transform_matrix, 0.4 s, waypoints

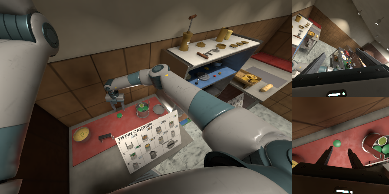R 650 74 124, -1 -1 -100, -23 -97 1, 64. L 342 -86 990, -23 -94 -24, -63 -5 77, 128. Head -15 48. Camera 134 -20 805, 64 -17 -75, -26 -97 0
right matrix: 0.973 -0.231 -0.013 0.650 -0.231 -0.973 -0.006 0.074 -0.011 0.008 -1.000 0.124; gripper: 0.064
left matrix: 0.740 -0.631 -0.233 0.342 -0.334 -0.046 -0.941 -0.086 0.583 0.775 -0.245 0.990; gripper: 0.128
head: -0.261 0.836

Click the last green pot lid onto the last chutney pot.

right matrix: 0.996 -0.091 -0.003 0.651 -0.091 -0.996 -0.006 0.093 -0.003 0.006 -1.000 0.024
left matrix: 0.740 -0.631 -0.232 0.342 -0.335 -0.046 -0.941 -0.085 0.583 0.775 -0.245 0.990
